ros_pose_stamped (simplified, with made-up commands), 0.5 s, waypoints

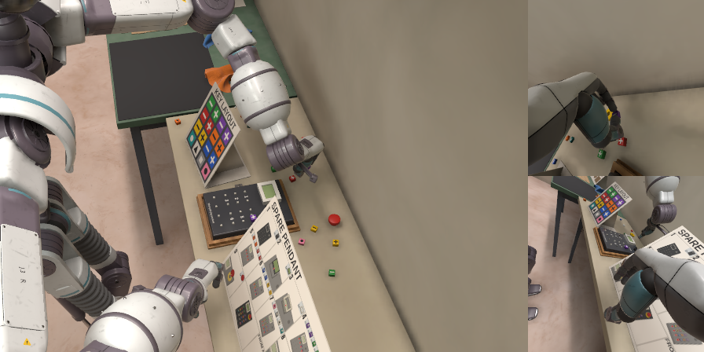R 311 -293 877, 4 5 -100, 58 81 6, 70, tips 21 13 153, 30 103 155, 6 104 155. L 704 111 835, 3 26 -97, -76 -63 -19, 2, tips 25 -41 133, 27 -73 136, 9 -54 80. Base. Camera 275 -1005 2094, 17 65 -74, 97 -24 1
right_pose: {position: {x: 0.3106, y: -0.2932, z: 0.8772}, orientation: {x: 0.304, y: 0.952, z: 0.030, w: 0.010}}
right_gripper: {position: 0.0699}
right_thumb: {thumb_x: 0.0213, thumb_y: 0.0131, thumb_z: 0.1533}
right_index: {index_x: 0.0298, index_y: 0.1033, index_z: 0.1549}
right_middle: {middle_x: 0.0058, middle_y: 0.1036, middle_z: 0.1545}
left_pose: {position: {x: 0.7036, y: 0.1106, z: 0.8346}, orientation: {x: -0.901, y: 0.414, z: 0.041, w: 0.124}}
left_gripper: {position: 0.0022}
left_thumb: {thumb_x: 0.0245, thumb_y: -0.0411, thumb_z: 0.1334}
left_index: {index_x: 0.0267, index_y: -0.0731, index_z: 0.1356}
left_middle: {middle_x: 0.0087, middle_y: -0.0542, middle_z: 0.0799}
base: {forward: 0.0000, left: 0.0000, turn_left: 0.000}

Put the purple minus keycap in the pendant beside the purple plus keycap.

right_pose: {position: {x: 0.3099, y: -0.2932, z: 0.8770}, orientation: {x: 0.304, y: 0.952, z: 0.030, w: 0.010}}
right_thumb: {thumb_x: 0.0214, thumb_y: 0.0128, thumb_z: 0.1533}
right_index: {index_x: 0.0298, index_y: 0.1035, index_z: 0.1549}
right_middle: {middle_x: 0.0058, middle_y: 0.1040, middle_z: 0.1545}
left_pose: {position: {x: 0.6028, y: 0.0538, z: 0.8788}, orientation: {x: -0.816, y: 0.563, z: 0.020, w: 0.127}}
left_gripper: {position: 0.0000}
left_thumb: {thumb_x: 0.0256, thumb_y: -0.0503, thumb_z: 0.1296}
left_index: {index_x: 0.0287, index_y: -0.0634, index_z: 0.1308}
left_middle: {middle_x: 0.0087, middle_y: -0.0563, middle_z: 0.0782}
base: {forward: -0.0001, left: 0.0000, turn_left: 0.000}
